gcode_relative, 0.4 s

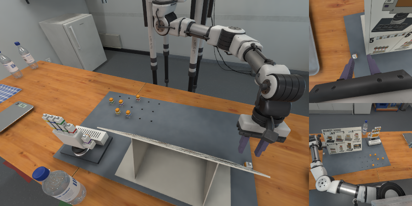R 742 478 138, 24 2 -97, 14 -99 1, 38. Base. Camera 1057 318 591, -63 -34 -70, -41 91 -8

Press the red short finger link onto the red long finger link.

G91 G1 X-6.6 Y24.0 Z-43.5 A0.0 B-0.2 C1.7 S37.9
